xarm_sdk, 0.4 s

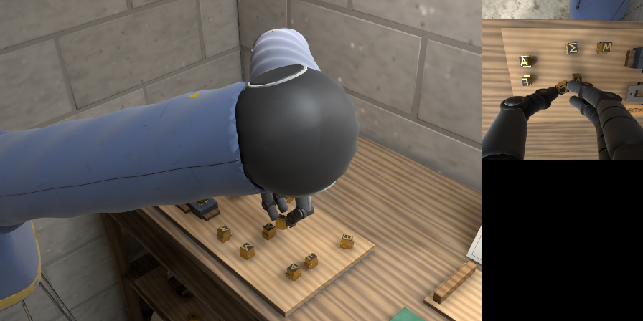R 645 -247 101, -4 5 -100, -17 98 5, 16, tips 0 -19 177, 15 17 179, -15 24 178. Camera 226 -997 829, 33 75 -57, 90 -44 -6
arm.set_servo_cartesian([645.1, -247.3, 100.7, 176.9, -1.5, -170.1])
arm.set_gripper_position(91)
arm.move_thumb(0.0, -18.5, 176.6)
arm.move_index(15.2, 16.9, 178.8)
arm.move_middle(-15.2, 23.6, 177.8)

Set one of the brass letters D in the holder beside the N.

arm.set_servo_cartesian([596.8, -145.1, 102.0, 176.3, -1.8, -143.1])
arm.set_gripper_position(9)
arm.move_thumb(0.0, -14.6, 175.1)
arm.move_index(15.2, 10.8, 176.5)
arm.move_middle(-15.2, 23.7, 177.7)
